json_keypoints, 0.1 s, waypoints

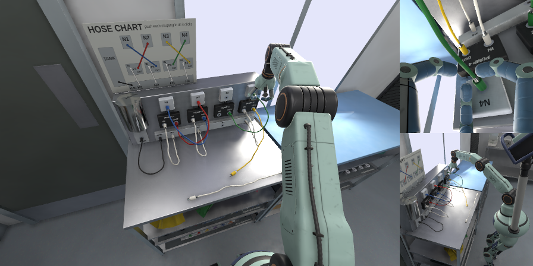R 659 -302 253, 26 -12 -96, 83 54 15, 29, tips 0 -22 133, 19 11 132, -19 11 133. Base. Head -15 45. Camera 51 189 696, 68 -18 -71, -26 -97 0
{"arm": {"points": [627.7, -287.8, 367.8, 638.7, -315.6, 249.1, 678.9, -289.3, 256.6], "thumb": [0.0, -22.4, 132.5], "index": [19.1, 11.4, 132.4], "middle": [-19.3, 11.1, 132.6]}, "base": [0.0, 0.0, 0.000], "head": [-0.262, 0.784]}

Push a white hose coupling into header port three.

{"arm": {"points": [627.3, -287.5, 368.1, 638.2, -315.5, 249.4, 678.5, -289.1, 256.9], "thumb": [0.0, -23.6, 133.0], "index": [19.2, 11.3, 132.3], "middle": [-18.8, 11.1, 132.5]}, "head": [-0.264, 0.784]}
